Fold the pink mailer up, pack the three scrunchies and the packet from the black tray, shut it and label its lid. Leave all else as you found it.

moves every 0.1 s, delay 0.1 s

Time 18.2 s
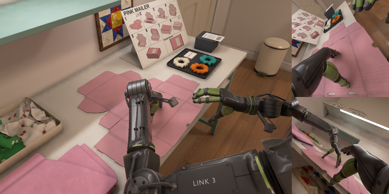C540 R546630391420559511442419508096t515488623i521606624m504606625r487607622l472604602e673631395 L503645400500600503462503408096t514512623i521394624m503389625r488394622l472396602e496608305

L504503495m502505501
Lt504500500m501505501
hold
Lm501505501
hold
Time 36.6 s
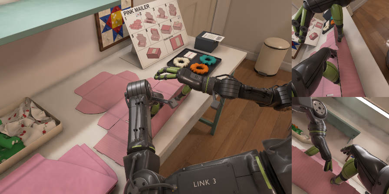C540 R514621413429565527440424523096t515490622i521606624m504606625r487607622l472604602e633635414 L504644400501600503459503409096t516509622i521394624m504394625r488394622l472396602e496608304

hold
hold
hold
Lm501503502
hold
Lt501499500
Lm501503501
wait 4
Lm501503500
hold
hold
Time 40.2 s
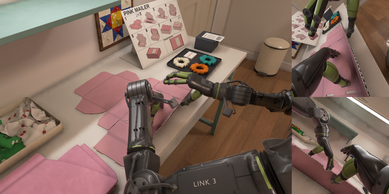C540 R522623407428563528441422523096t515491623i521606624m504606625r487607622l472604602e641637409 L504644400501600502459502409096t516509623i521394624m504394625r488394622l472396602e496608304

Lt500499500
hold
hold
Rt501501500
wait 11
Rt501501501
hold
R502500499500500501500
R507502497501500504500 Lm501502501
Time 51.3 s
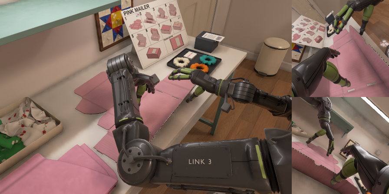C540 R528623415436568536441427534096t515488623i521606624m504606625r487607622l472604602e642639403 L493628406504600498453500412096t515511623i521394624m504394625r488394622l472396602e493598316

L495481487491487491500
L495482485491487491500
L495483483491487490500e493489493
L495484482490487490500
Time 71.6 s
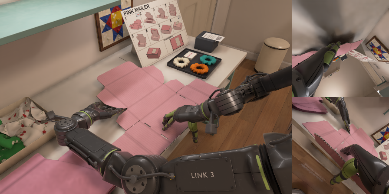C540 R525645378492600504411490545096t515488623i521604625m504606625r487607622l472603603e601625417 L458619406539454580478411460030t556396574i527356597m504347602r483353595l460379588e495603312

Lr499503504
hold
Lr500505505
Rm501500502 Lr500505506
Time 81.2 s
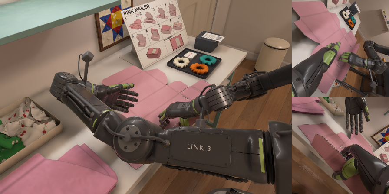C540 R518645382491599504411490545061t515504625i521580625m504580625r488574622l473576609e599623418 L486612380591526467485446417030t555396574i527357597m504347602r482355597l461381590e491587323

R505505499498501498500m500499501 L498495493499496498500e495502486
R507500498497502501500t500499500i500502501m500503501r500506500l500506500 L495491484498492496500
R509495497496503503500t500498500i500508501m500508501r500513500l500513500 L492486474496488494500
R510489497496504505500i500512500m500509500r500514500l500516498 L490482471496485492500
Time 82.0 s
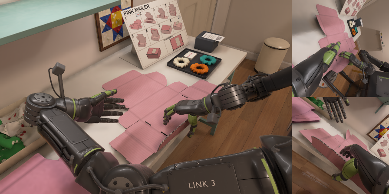C540 R523639380478598498417483552076t515501624i521592625m504592625r487592622l473592608e604626418 L479603365600508496502439420030t555396574i527357597m504347602r482355597l460379588e488592299

R514493499494506514500t500506500i500494500m500495500r500491500l500495501 L488492486495484491500
R516494500494506514500t500511500i500489500m500490500r500491500l500491500 L490495492496484490500
R517496501494506514500t500512500i500488500m500488500r500489500l500490500 L490498498495486489500
R516497501495506514500t500512500i500488500m500488500r500488500l500489500e530506501 L488501502494487487500l500498497
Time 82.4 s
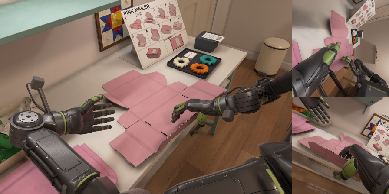C540 R528636379459591493426472561057t515511624i521582625m504583625r488583622l473583609e615630418 L473599361598495520511433427030t555396574i527357597m504347602r482355597l460379588e489594288

R514498501496505512500t500510500i500489500m500488500r500489500l500495500 L486502504494488486500
R511499500496503509500t500508500i500495500m500495500r500494499l500496500 L483502505495488486500
R506500500498502505500t500502500i500497500m500496500r500497499l500497500 L481501507495488487500
Rt500503500r500499500l500497500 L479501508494489487500
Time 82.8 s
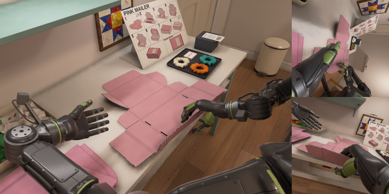C540 R532636379445583491435465567034t515522624i521570625m504571625r488571622l473575609e626632418 L467600363591480536510426434030t555396574i527357597m504347602r482355597l461380588e489595287

R501499500500500500500t500503499i500497499 L478502508494489486500
Rt500502500i500499500 L478503508494488486500
Rt500505499i500497500m500498500 L480502509495488486500
Rt500499500i500502500m501500500 L481502509495488487500
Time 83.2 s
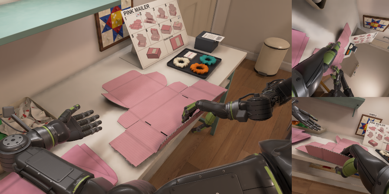C540 R533636379444582490436464568029t515525624i521569625m504569625r488570622l473572609e627632418 L455601367576465555503418443030t555396574i527357597m504347602r482355597l461380588e489594292

Ri500501500m500501500 L483504508494488487500
Rm500501500 L484504507494489486500
L487505506494489485500
L490507507495489486500e503505492
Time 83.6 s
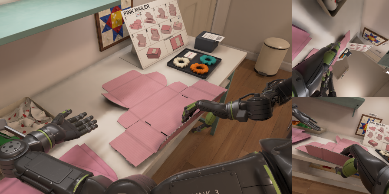C540 R533636379444582491436464568030t515524624i521569625m504570625r488570622l473572609e627632418 L446602372557456570495414450030t555396574i527357597m504347602r482355597l461379588e489594294

L493512507495489486500
L494514507495489486500
L496513506496491488500
L498510505497494491500
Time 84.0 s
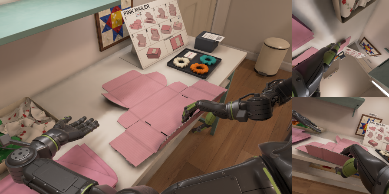C540 R533636379444582491436464568030t515524624i521569625m504570625r488570622l473572609e627632418 L442608375535452581484412455030t555396574i527357597m504347602r482355597l461379588e490598291

L500505503499497495500
hold
hold
L502499500499500500500
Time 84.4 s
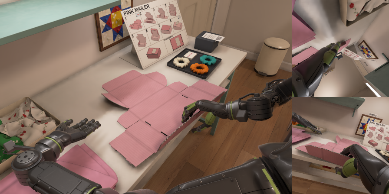C540 R533636379444582491436464568030t515524624i521569625m504570625r488570622l473572609e627632418 L441610376528451583480413455030t555396574i527357597m504347602r482355597l461379588e491600291

L501499500
hold
hold
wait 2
Rt500504500i500496500m500495500r500495500l500495500
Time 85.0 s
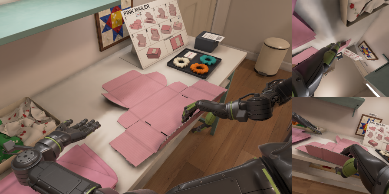C540 R533636379444582491436464568030t515524624i521569625m504570625r488570622l473572609e627632418 L441610376528452583480413456030t555396574i527357597m504347602r482355597l461379588e491600291

hold
Ri500496500m500495500r500494500l500495500
Rt500503500i500496500m500495500r500494500l500495500
Ri500496500m500495500r500494500l500495500
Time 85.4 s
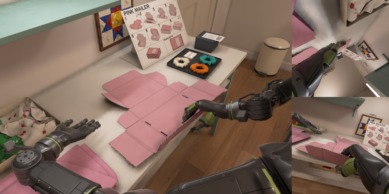C540 R533636379444582491436464568022t515528624i521565625m504565625r488565622l473567609e627632418 L441610376528452583480413456030t555396574i527357597m504347602r482355597l461379588e491600291

Rt500503500i500496500m500495500r500494500l500495500
Rt500503500i500496500m500495500r500494500l500495500
Rt500503500i500496500m500495500r500494500l500495500
Rt500503500i500496500m500495500r500494499l500494500
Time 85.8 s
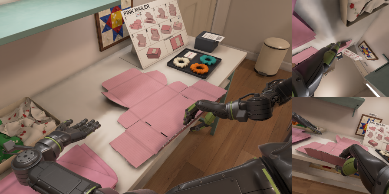C540 R533636379444582491436464568014t515531624i521561625m504559625r487558622l472561609e627632418 L441610376528452583480413456030t555396574i527357597m504347602r482355597l461379588e491600291

Rt500503500i500496500m500495500r500495499l500494500 Ll500501500
Rt500504500i500495500m500495500
Rt499504500i500495500
Rt499504500i500495500 Ll499496495
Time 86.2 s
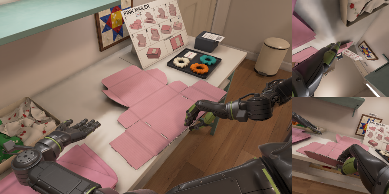C540 R533636379444582491436464568003t515535624i521555625m504552626r487552621l472553609e627632418 L441610376528452583480413456030t555396574i527357597m504347602r482355597l461382591e491600291

Rt500505499i500498499m500498499l500496500
Rt502515494i500494496m500495497r500498499
Rt503524489i499490494m501492495r501497499
Rt503525489i499489495r501496498l501498499
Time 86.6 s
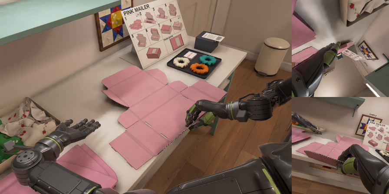C540 R533636379444582490436464568000t515537624i521551624m504551626r487552621l472551610e627632418 L441610376528452583480413456030t555396574i527357597m504347602r482355597l461380589e491600291

Rt503525489m501492496l501497499
hold
Ri500488495r500498499
Rm500492496
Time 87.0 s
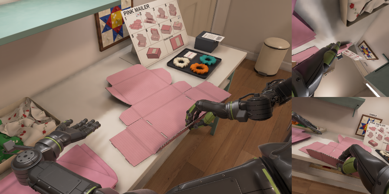C540 R533636379444582491435464567000t516538623i520551624m505551625r488550621l472549609e627632418 L441610376528452583480413456030t555396574i527357597m504347602r482355597l461379588e491600291

R501497501499500499500t501513495i500494497m500496498r500499500
R500492501497500498500t499500500i499500500m499500500r501500500l500501500
R499485503496501497500t500498500i500502500m500502500r500502500l499502500
R497479504495501495500t500496500i500504500m500504500r500504500l500503500
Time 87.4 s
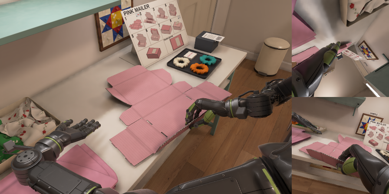C540 R532634379446583488435467568000t516537624i520552625m505551625r488551621l472549609e626632418 L441610376528452583480413456030t555396574i527357597m504347602r482355597l461379588e491600291

R495475506494499494500t500490500i500512500m501512500r500511500l500511500e475492504
R494472506493498493500t499486500i500516500m500515500r500515501l500521501
R492468508492497492500t499490500i500512501l500517500
R491465508492495492500m499507500r500509500l501509500
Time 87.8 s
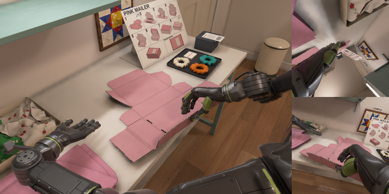C540 R530625381453586481432478570020t515527624i520563624m505562625r488561621l472561610e616629419 L441610376528452583480413456030t555396574i527357597m504347602r482355597l461379588e491600291

R490464508493494492500r500504500l500504499e465479508
R488464508493494492500t500501500i501501500e464470515 L502498500
R487463508493495492500t500502501l500502500e466462522
R488464508493495492500e470457524
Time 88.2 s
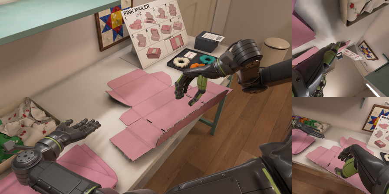C540 R525608385468588466424497565031t515523624i521569625m504569625r488569621l472571609e602620423 L441610376528452583480413456030t555396574i527357597m504347602r482355597l461379588e491600290

R489463507493496492500e475455523
R490463506494496492500e479453521
R492467505495496493500e485457517
R494475504496497495500e491466514
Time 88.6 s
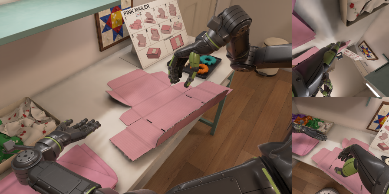C540 R520593387481588457421512560030t515524625i521569625m504569625r488569622l473572609e590601433 L441610376528452583480413456030t555396574i527357597m504347602r482355597l461379588e491600290

R496483502497498497500e496478509
R499492501
hold
hold
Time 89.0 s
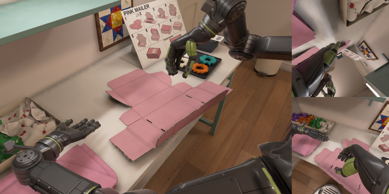C540 R519587388485587453420518557030t515524625i521569625m504569625r488569622l473572609e588591437 L441610376528452583480413456030t555396574i527357597m504347602r482355597l461379588e491599290

hold
R509509496502502503500t500499500i500501500m500501500r500502500l500501500e509499508 Ll500501500
R518520490504505505500t500497500i500503500m500504500r500504500l500503500e517498514
R524530486507507508500 Ll500501500
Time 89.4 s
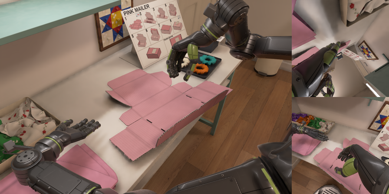C540 R521590387482588455421514560031t515524625i521570625m504570625r488570622l473573609e589591438 L441611376528452583480413456030t555396574i527357597m504347602r482355597l461380589e491600290

R526535484509508510500t500495500i500504500m500504500r500504500l500504500 Ll499496495
R524537484510509510500
R520534486510509510500t500496500i500504500m500504500r500504500l500504500
R515532490509509511500e503518491
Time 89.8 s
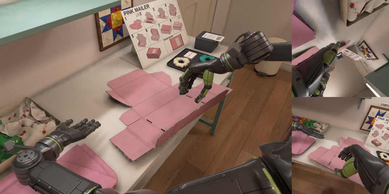C540 R530605381465589471429495570040t515519625i521574625m504574625r488575622l473577609e595598439 L441610376528452583480413456030t555396574i527357597m504347602r482355597l461380589e491600290

R511530494509508510500t500501500i500499500m500499500r500499500l500499500
R507528497506505506500
R503526500502502503500t500505500i500495500m500495500r500495500l500496500
R499525503t500506499i500499500m500499500l500496500
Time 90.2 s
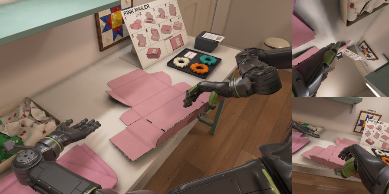C540 R533618379452586484437479575040t515519625i521574625m504574625r488575622l473577609e597605436 L441610376528452583480413456030t555396574i527357597m504347602r482355597l461380588e491600290

R498522504t501513497i499495499m500498499r500496500l500495500e512504503
R497517505t500503499i500499500m500499500
R497511505t501508498i500495499m500497499
R499505503t500498501i500500501m500500501
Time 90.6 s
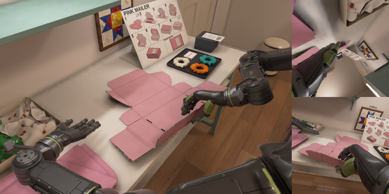C540 R532627380452586484437479575028t515528623i521570625m504572625r488570622l473572609e603608437 L441610376528452583480413456030t555396574i527357597m504347602r482355597l461380588e491600290

Rt500506499i500496500m500498500
Rt500497501i500501500m500500501
Rt499495501m500498500
Rt499499501i500496500m500495500r500495500l500495500
Rt500502501i500497501
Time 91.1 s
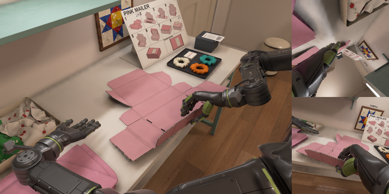C540 R531628381452586484437479575026t515528624i521569625m504570625r488570622l473572609e604608437 L441610376528452583480413456030t555396574i527357597m504347602r482355597l461379588e491600290

Ri500497500m500495500r500495500l500495500
Rt500503500i500495500m500495500r500495500l500495500
Rt500504500i500495500m500495500r500495500l500495500
Rt500504500i500496500m500495500r500495500l500494500
